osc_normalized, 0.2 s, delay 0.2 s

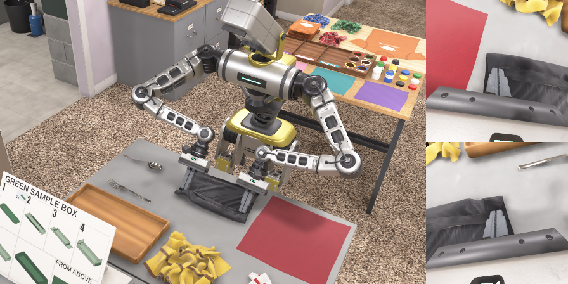R 407 -91 842, 64 -1 -77, 4 -100 5, 2. L 394 145 841, 64 -1 -77, 4 -100 5, 2. Base. Camera 1433 566 1952, -71 -38 -59, -50 86 5

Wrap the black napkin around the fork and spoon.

[-0.003, -0.008, -0.001, 0.000, -0.004, 0.000, 0.63, -0.006, 0.013, -0.002, 0.012, -0.002, -0.001, 0.68, 0.000, 0.000, 0.000]
